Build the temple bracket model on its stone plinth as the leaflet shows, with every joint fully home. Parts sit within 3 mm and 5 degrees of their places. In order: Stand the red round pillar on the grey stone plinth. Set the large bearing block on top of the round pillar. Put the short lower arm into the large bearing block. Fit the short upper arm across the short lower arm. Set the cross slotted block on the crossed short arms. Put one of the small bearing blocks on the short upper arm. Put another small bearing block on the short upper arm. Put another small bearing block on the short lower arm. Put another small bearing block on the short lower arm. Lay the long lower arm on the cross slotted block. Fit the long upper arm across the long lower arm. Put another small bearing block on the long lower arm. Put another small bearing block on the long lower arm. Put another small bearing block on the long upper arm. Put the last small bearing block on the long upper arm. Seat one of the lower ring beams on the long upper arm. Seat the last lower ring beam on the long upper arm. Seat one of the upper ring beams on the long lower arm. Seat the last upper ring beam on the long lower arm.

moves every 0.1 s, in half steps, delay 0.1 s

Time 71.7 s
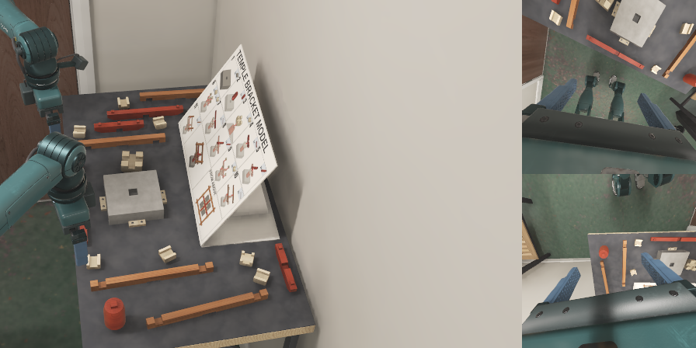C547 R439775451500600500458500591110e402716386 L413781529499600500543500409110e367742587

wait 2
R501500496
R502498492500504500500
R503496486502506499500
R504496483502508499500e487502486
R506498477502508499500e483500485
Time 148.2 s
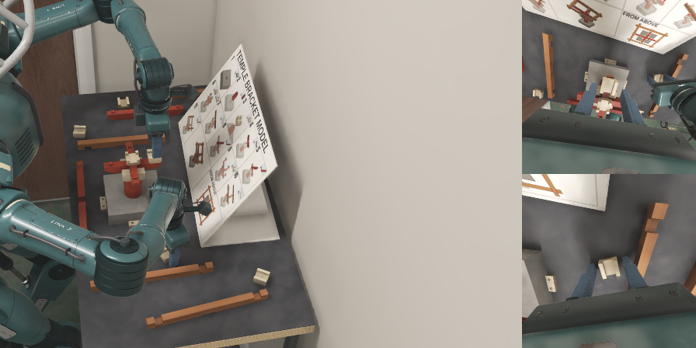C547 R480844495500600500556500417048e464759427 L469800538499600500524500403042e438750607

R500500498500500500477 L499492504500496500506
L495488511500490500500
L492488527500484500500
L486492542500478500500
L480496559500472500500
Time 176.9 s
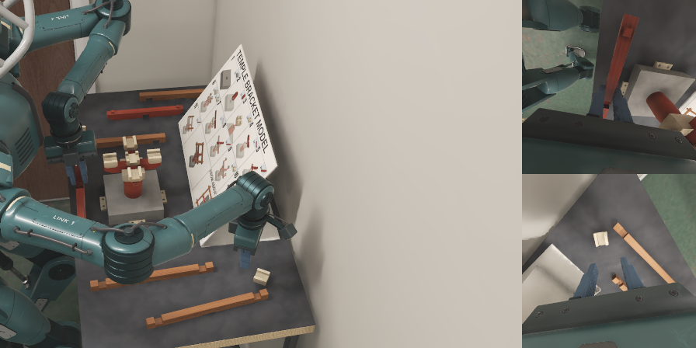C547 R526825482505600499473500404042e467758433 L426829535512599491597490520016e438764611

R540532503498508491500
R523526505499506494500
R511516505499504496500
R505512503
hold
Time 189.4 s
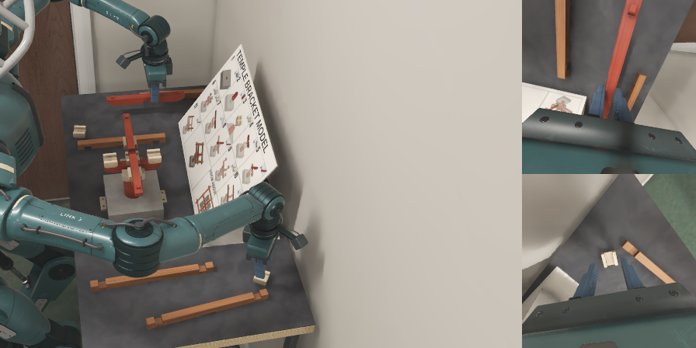C547 R534833482510599497467500406042e470763440 L462829614500600499477501597016e395767647

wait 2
L498488498
L497474493
L498454483
L498442473e509476496
L498432454500502500500e518468492
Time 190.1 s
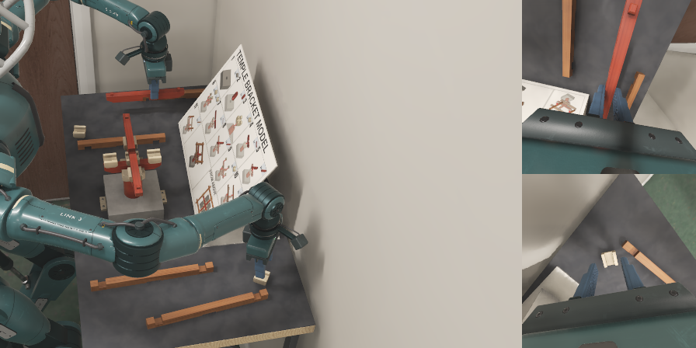C547 R534833482510599497467500406042e470763440 L462822612501600499477501597016e396764647

L498428438
L499432424
L502434420
L501440416500502500500
L500444410
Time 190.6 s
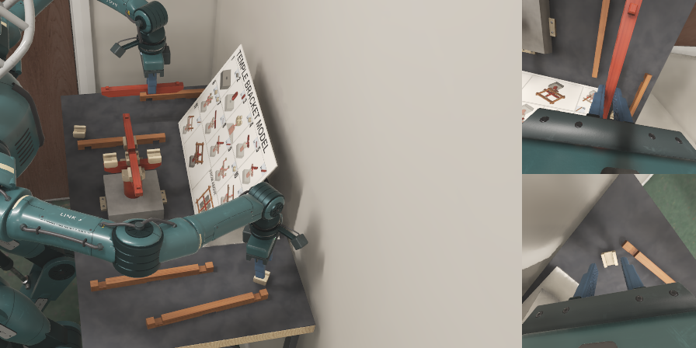C547 R534833482510599497467500406042e470763440 L462806597501600500478501598016e403758643

L499448405
L502448402
L502452400
L503458396e557460437
L502466394500502500500
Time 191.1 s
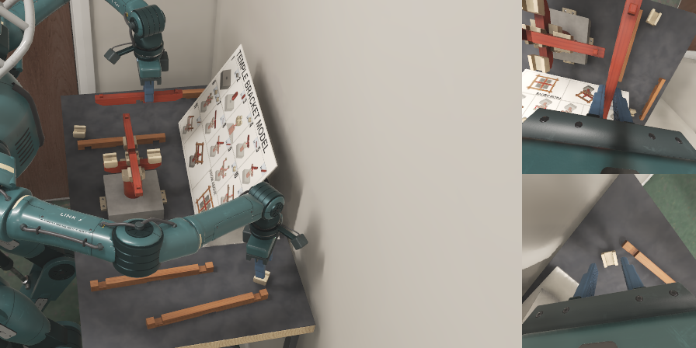C547 R534833482510599497467500406042e470763440 L462792572501600500479500598016e419750632

L502472392
L503482398
L501492406
L497508421498502500500
L493522439
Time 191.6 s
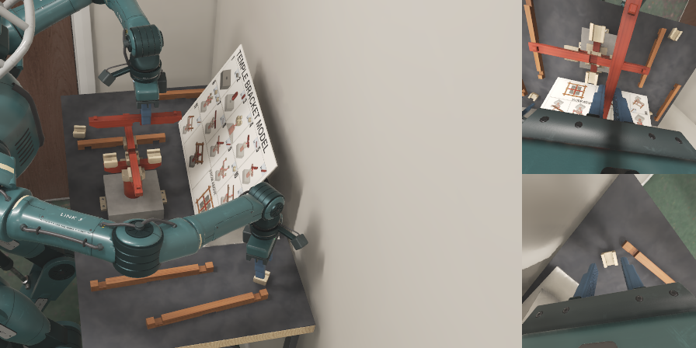C547 R534833482510599497467500406042e470763440 L463786545501600500480500598016e432742612

L496532464
L498534481
L499530494
L498522500
L500512502500496500500
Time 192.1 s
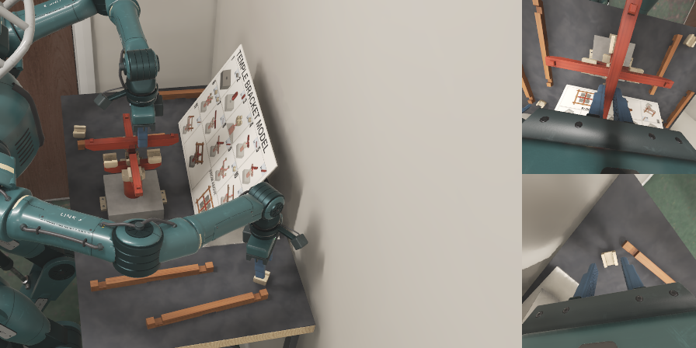C547 R534833482510599497467500406042e470763440 L462794536501600500481500598016e437745606

L500506502500492500500
L500504502
hold
hold
hold
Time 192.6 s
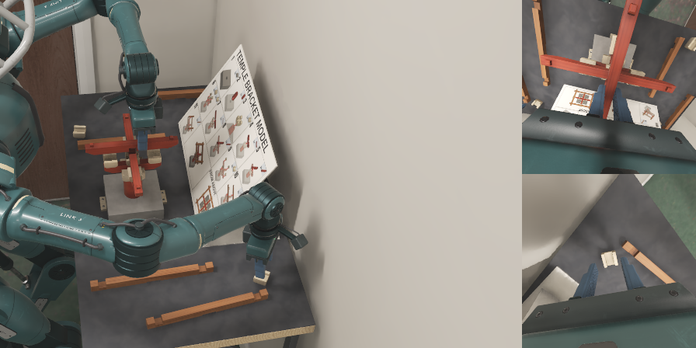C547 R534833482510599497467500406042e470763440 L462796536501600500477500597016e437746607

L500502500
L500508502
L499510504
L500508502
hold
hold
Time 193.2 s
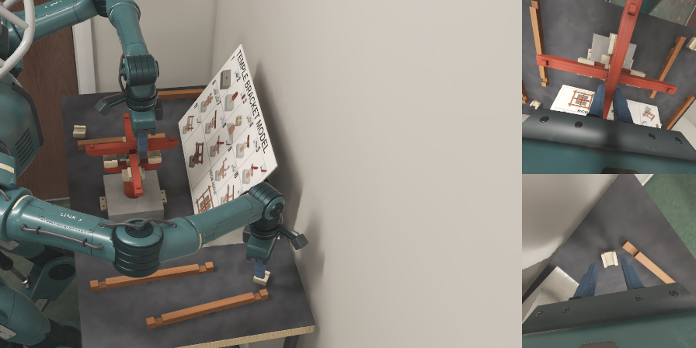C547 R534833482510599497467500406042e470763440 L462797537501600500477501597016e437747607

hold
L500504500
L500520500
L500534500
L500534500
L500518500
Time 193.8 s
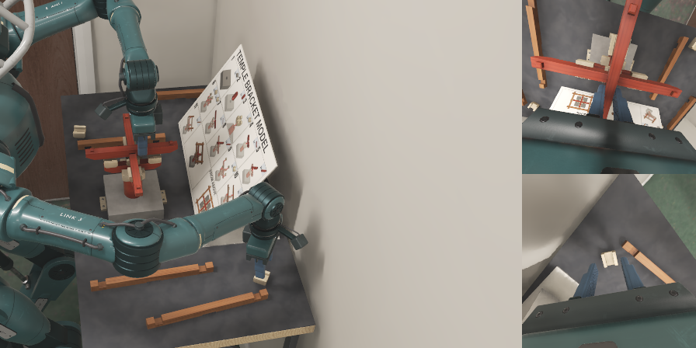C547 R534833482510599497467500406042e470763440 L462801537501600500477500597016e437748607

hold
hold
R498510500 L500500500500500500514
R498520498 L500500500500500500513
R498532498
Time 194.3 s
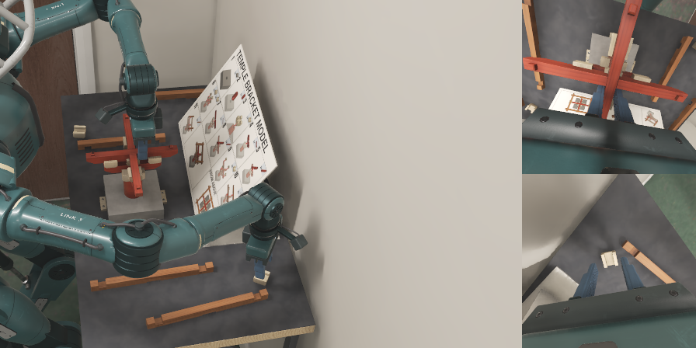C547 R534835482510599497467500406042e470764440 L462803537501600500477501597027e437750607

R500538498 L500498500
R500536500 L500486500
R500528500 L498472500
R498518502 L498466500
R498514502 L498468498
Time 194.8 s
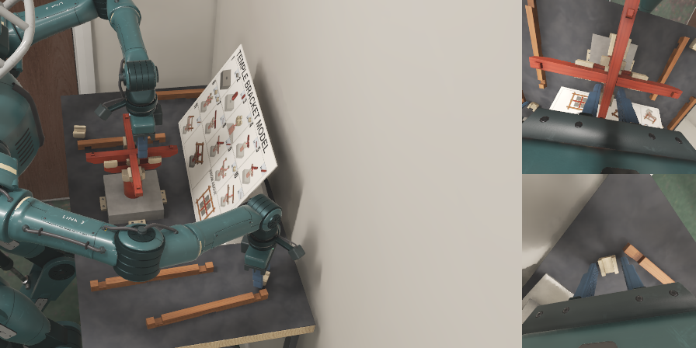C547 R534842482510599497467500406042e470768441 L461799537501600500477501597029e437747607

R500508500 L500476498
R500506500 L500484500
hold
hold
hold
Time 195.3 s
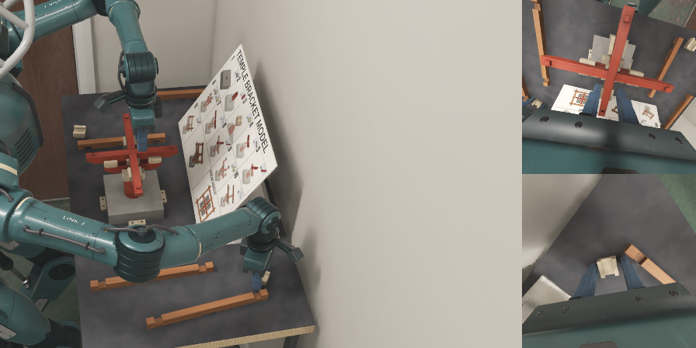C547 R534844482510599497467500406042e470769441 L461795537501600500477501597029e437746607

R500500500500500500483 L499488504500496500519
L497476514500490502500
L488470534500482502500
L481470557500478502500
L477476581499472504500
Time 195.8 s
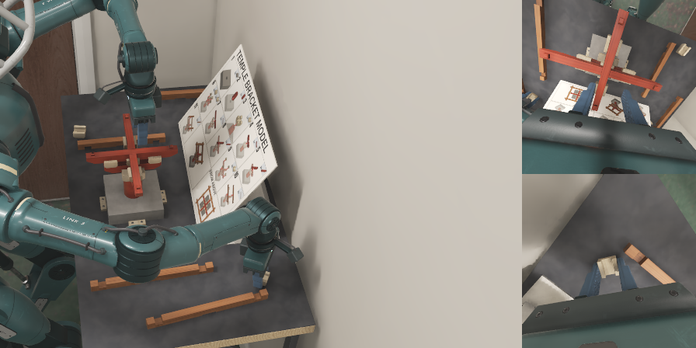C547 R534844482510599497467500406030e470769441 L460790541500600499468501595048e435744610

R500498500500500500493 L480482598499466506500
R500492498500500500504e498488498 L487494610497462505500
R500480498 L499504613497462505500
R500464500 L511510611499462506500
R500454502 L522514610499462506500
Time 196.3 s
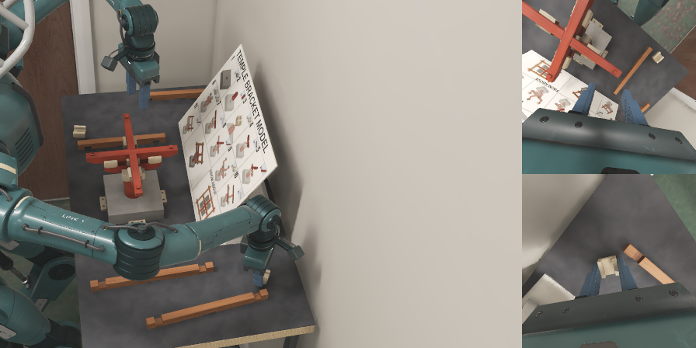C547 R534841482510599497467500406030e470767441 L456788568497600496441501581048e420746629

R500454502 L531518606497462503500
R500464502 L538524605497462503500
R500478502 L545528599497462503500
R500488502 L553532592497462503500
R500494500 L560536586497464503500
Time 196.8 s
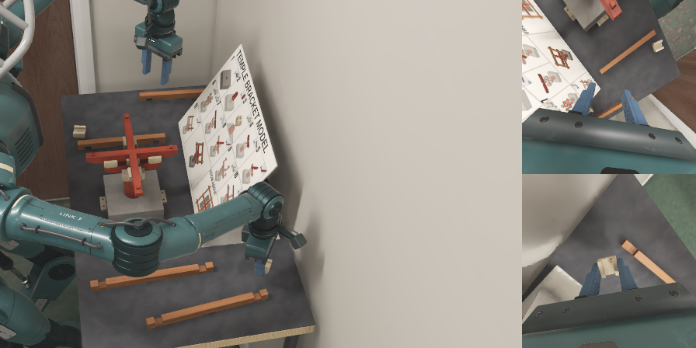C547 R534832482510599497467500406030e470762439 L465794595495599491417500555048e408752640

L567538583496462501500
L573544576496462501500
L579552569496462501500
L581560558496462501500
L581566547496462499500
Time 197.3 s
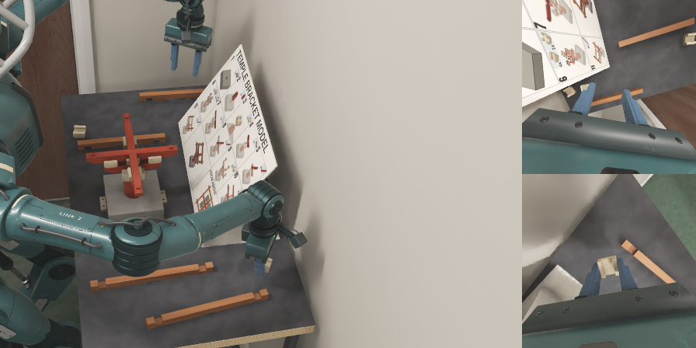C547 R534831482510599497467500406030e469762439 L483805615496599485403500524048e412758639

L574572533496464499500
L565578523496466499500
L547576511498470500500
L532570503498476498500
L519552496498484498500
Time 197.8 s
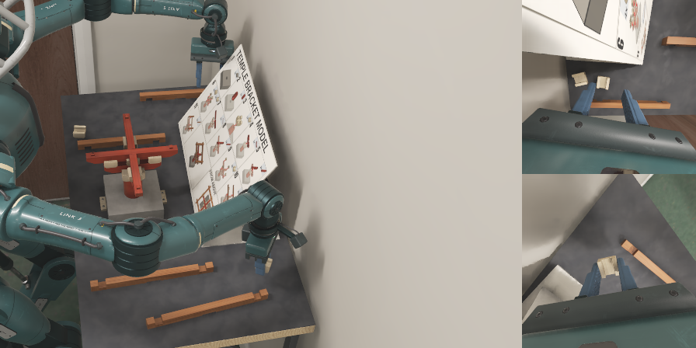C547 R534831482510599497467500406030e469762439 L499824622500598481400499494048e424766629

L509536498498488498500
L505520497498492498500
L500512498500494500500
hold
hold
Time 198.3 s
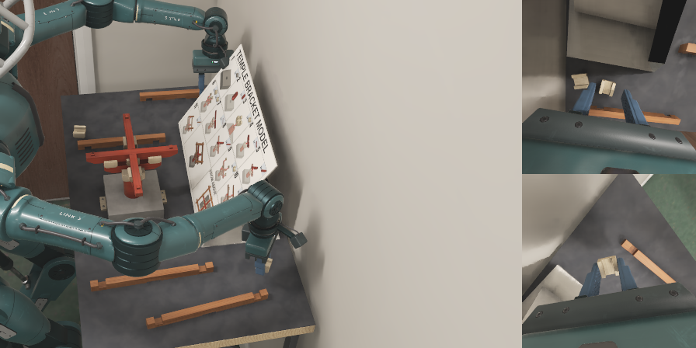C547 R534831482510599497467500406030e469762439 L500831622503598480401500486048e425771628

hold
hold
R496486501
R491472504500496500500
R479458510500494500500
R468454515500490500500
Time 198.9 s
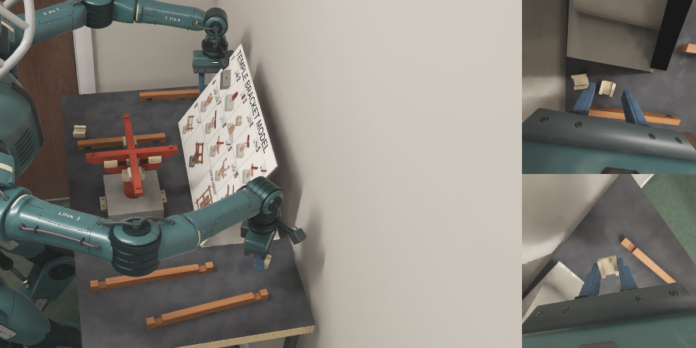C547 R532828483510599497469500405030e469760438 L500831622503598480401500486048e425771628

R448446519500488500500
R432442521500486500500
R423440523500484502500
R420440525500484502500
R418444526500484502500
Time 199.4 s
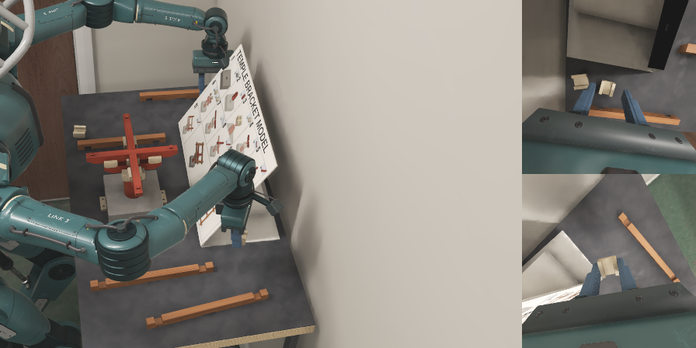C547 R517813488511599498481500402030e465753431 L500831622503598480401500486048e425771628

R414446527502484502500e481470477
R411450529502484502500e482470481
R409452529500482502500e484470488
R408452526500482502500
R408452524500484502500
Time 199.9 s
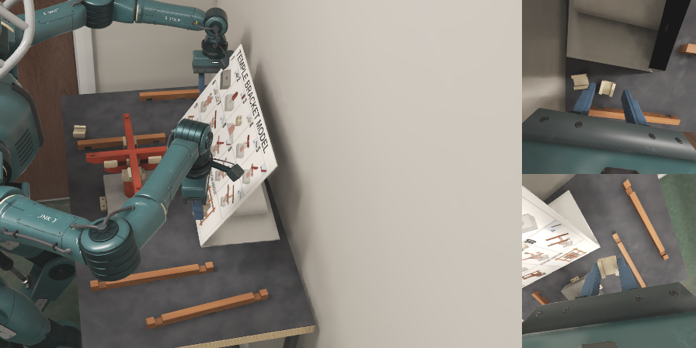C547 R492798496511599500497500400030e460744425 L500831622503598480401500486048e425771628

R408460526500484502500
R408466532500484502500
R407472532500484502500
R407476528500486500500
R418488524500488500500e498474516
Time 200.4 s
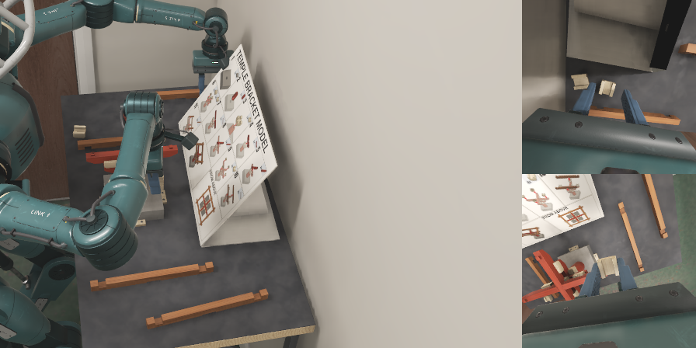C547 R470790502511599501510500400030e459739426 L500831622503598480401500486048e425771628

R433500522502488502500e500478518
R455514516e505494513
R473522510502494502500e506504510
R487524503
R496520501500498500500
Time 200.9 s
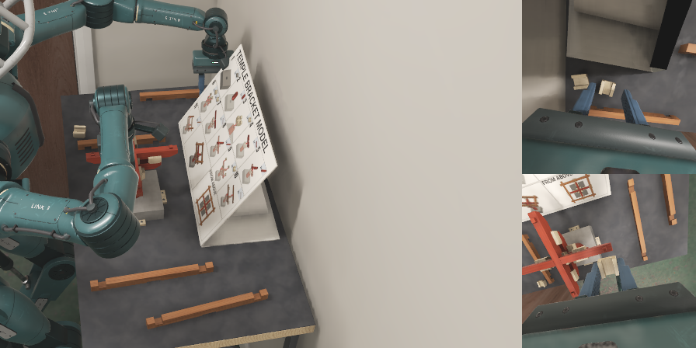C547 R457792506510599502518500402030e459736430 L500831622503598480401500486048e425771628

R498514500500496500500
R500508500500492500500
hold
hold
hold
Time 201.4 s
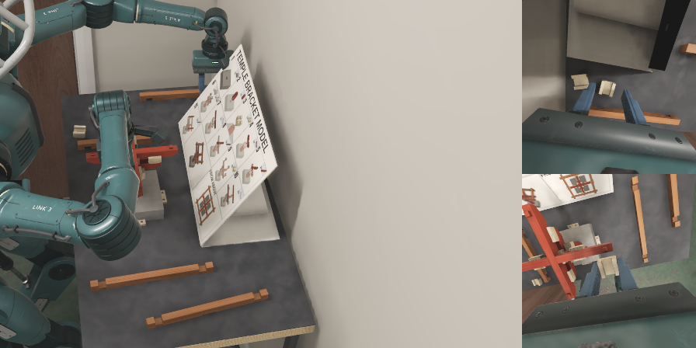C547 R457795506510599503522501402030e460737430 L500831622503598480401500486048e425771628

R505502503
R521510507
R532516511e514522509
R531516509
R518508504
hold
